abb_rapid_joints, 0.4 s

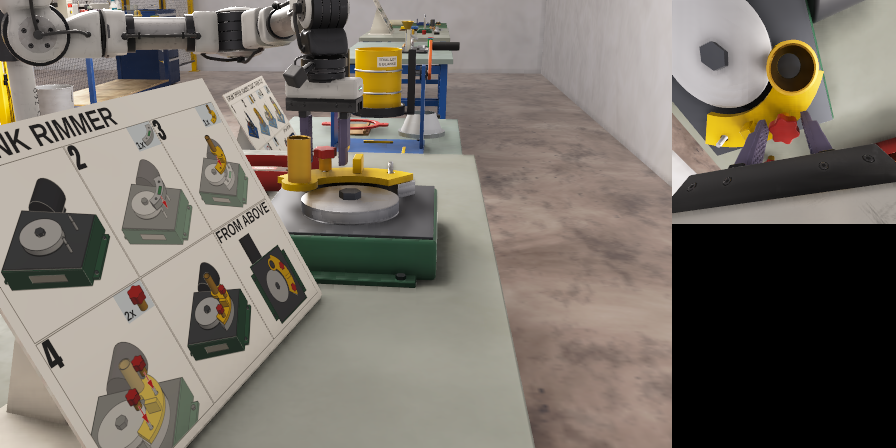R joints -32 88 81 94 -88 -98 -143, 768 -132 116, 1 0 -100, -99 14 -1, 46. Torso joints 664. Base. Camera 929 -1251 369, -12 94 -31, 99 13 -1
MoveAbsJ [-32.4,87.7,81.4,93.6,-88.0,-98.4,-142.8], vmax, fine, tool0;
g_MoveTo 45.9;
Set_torso [664.5];
Set_base [0.0,0.0,0.0];

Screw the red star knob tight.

MoveAbsJ [-32.4,87.7,81.4,93.7,-87.9,-98.4,-144.0], vmax, fine, tool0;
g_MoveTo 0.4;
